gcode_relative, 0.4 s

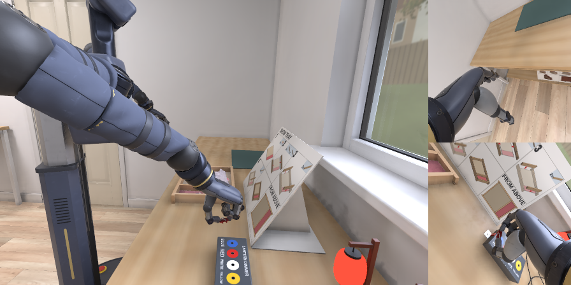R 337 -407 77, 1 -5 -100, 100 -1 1, 10, tips 17 29 106, 18 63 107, 6 45 64, -10 42 58, -22 41 52. L 264 496 164, 0 0 -100, -94 -35 0, 96, tips 15 12 123, 21 -106 124, 4 -106 126, -12 -107 122, -28 -104 103. Base. Camera 147 -855 408, 32 92 -24, 94 -33 2

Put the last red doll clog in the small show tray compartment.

T1 G91 G1 X2.4 Y48.5 Z-3.0 A0.1 B-0.3 C-4.9 S6.6
